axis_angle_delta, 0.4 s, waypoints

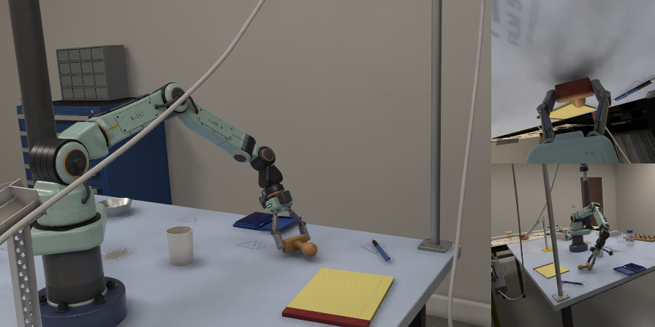R 451 179 781, 20 -46 -86, 91 41 -1, 61. Camera 141 -987 1211, 18 96 -20, 98 -19 -6

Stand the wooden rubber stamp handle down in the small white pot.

position: -5.7 1.5 10.9; rotation: 0.65 0.73 0.23 28.1; gripper: 5.1
